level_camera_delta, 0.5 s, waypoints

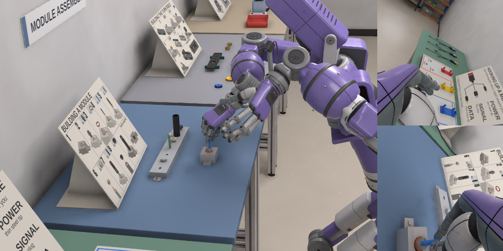R 29 911 1895, -30 91 30, -78 -5 -62, 0, tips 15 36 125, 16 54 126, 6 45 63, -11 43 56. L 61 616 1408, -89 43 13, 2 -26 96, 96, tips 15 12 123, 21 -106 124, 4 -106 125, -13 -107 122. Base. Camera 988, -2 41 91, 100 5 0

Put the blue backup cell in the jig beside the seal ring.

R500508500501500500500t501509498i501490497m500500501r500500500 L500500500500500500500 B500500500
